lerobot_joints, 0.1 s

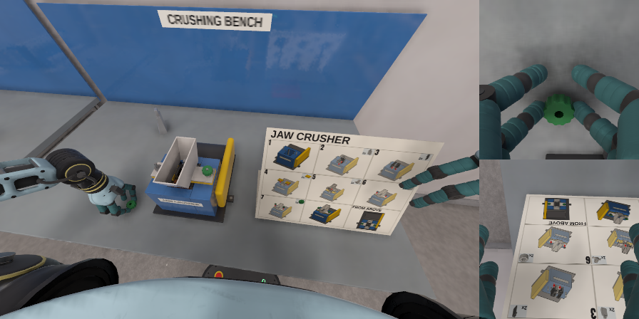R joints 90 99 -56 131 113 -115 -53, 284 -368 271, 0 0 -100, 0 100 0, 112, tips 19 -66 131, 19 66 131, -19 66 131, -19 -66 131. L joints 25 108 -55 128 -94 58 24, 302 414 19, 0 0 -100, 100 -4 0, 19, tips 19 18 131, 19 -17 131, -19 -19 131, -19 19 131. Torso joints 630. Camera 126 7 542, 60 5 -79, 9 -100 0
{"right_j1.pos": 90.0, "right_j2.pos": 99.0, "right_j3.pos": -56.4, "right_j4.pos": 130.8, "right_j5.pos": 113.5, "right_j6.pos": -114.8, "right_j7.pos": -53.0, "right_grip.pos": 100, "right_thumb_x.pos": 18.6, "right_thumb_y.pos": -65.9, "right_thumb_z.pos": 131.1, "right_index_x.pos": 18.6, "right_index_y.pos": 65.7, "right_index_z.pos": 131.2, "right_middle_x.pos": -18.6, "right_middle_y.pos": 65.7, "right_middle_z.pos": 131.2, "right_ring_x.pos": -18.6, "right_ring_y.pos": -65.7, "right_ring_z.pos": 131.2, "left_j1.pos": 25.4, "left_j2.pos": 107.8, "left_j3.pos": -54.5, "left_j4.pos": 127.5, "left_j5.pos": -93.8, "left_j6.pos": 58.3, "left_j7.pos": 24.4, "left_grip.pos": 17, "left_thumb_x.pos": 18.6, "left_thumb_y.pos": 17.8, "left_thumb_z.pos": 131.2, "left_index_x.pos": 18.6, "left_index_y.pos": -17.4, "left_index_z.pos": 131.1, "left_middle_x.pos": -18.6, "left_middle_y.pos": -18.9, "left_middle_z.pos": 131.4, "left_ring_x.pos": -18.6, "left_ring_y.pos": 19.0, "left_ring_z.pos": 131.4, "t1.pos": 630.0}

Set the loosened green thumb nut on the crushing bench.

{"right_j1.pos": 90.0, "right_j2.pos": 99.0, "right_j3.pos": -56.4, "right_j4.pos": 130.8, "right_j5.pos": 113.5, "right_j6.pos": -114.8, "right_j7.pos": -53.0, "right_grip.pos": 100, "right_thumb_x.pos": 18.6, "right_thumb_y.pos": -65.8, "right_thumb_z.pos": 131.2, "right_index_x.pos": 18.6, "right_index_y.pos": 65.7, "right_index_z.pos": 131.2, "right_middle_x.pos": -18.6, "right_middle_y.pos": 65.7, "right_middle_z.pos": 131.2, "right_ring_x.pos": -18.6, "right_ring_y.pos": -65.7, "right_ring_z.pos": 131.2, "left_j1.pos": 25.2, "left_j2.pos": 107.5, "left_j3.pos": -54.7, "left_j4.pos": 127.3, "left_j5.pos": -94.3, "left_j6.pos": 58.0, "left_j7.pos": 24.6, "left_grip.pos": 17, "left_thumb_x.pos": 18.6, "left_thumb_y.pos": 17.9, "left_thumb_z.pos": 131.2, "left_index_x.pos": 18.6, "left_index_y.pos": -17.6, "left_index_z.pos": 131.2, "left_middle_x.pos": -18.6, "left_middle_y.pos": 6.0, "left_middle_z.pos": 120.4, "left_ring_x.pos": -18.6, "left_ring_y.pos": -7.0, "left_ring_z.pos": 120.4, "t1.pos": 630.0}
